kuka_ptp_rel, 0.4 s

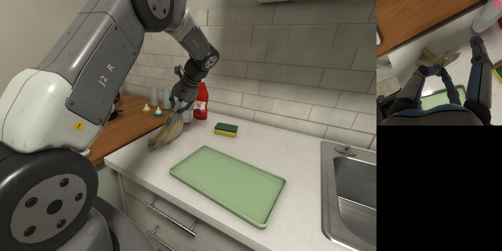R joints -5 37 79 36 58 58, 497 155 149, 12 51 -85, 35 -82 -44, 0, tips 0 -4 123, 75 0 122, 0 8 125, -83 0 119. Torso joints 278. Camera -10 -222 384, 76 49 -43, 55 -84 2

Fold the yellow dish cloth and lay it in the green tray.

PTP_REL {A1 1.53, A2 -15.49, A3 8.62, A4 -6.65, A5 0.27, A6 -5.25}
GRIP(0.1)
